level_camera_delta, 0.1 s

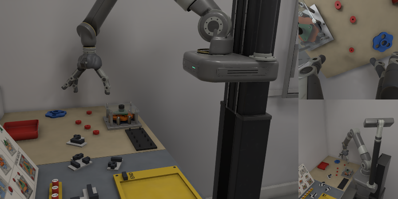R -276 338 1332, 0 100 0, -98 0 18, 137, tips 0 -82 176, 30 123 159, 0 78 178, -30 124 157. Base. Camera 467, 0 28 96, 100 -2 0

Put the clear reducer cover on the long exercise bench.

R533501477500489500483t500507500i500501499m500488500r500500500 B500500500
